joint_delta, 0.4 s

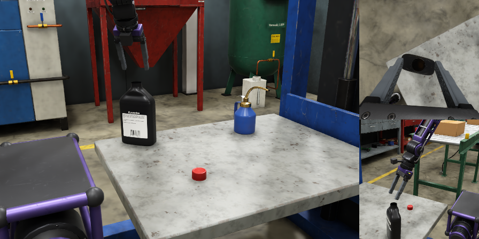R joints -13 63 26 92 127 -9 15, 528 363 265, 24 37 -90, 84 -54 0, 62. Torso joints 59. Camera 223 -686 432, 38 87 -31, 92 -40 -1

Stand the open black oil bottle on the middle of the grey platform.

R479531468483489529514497
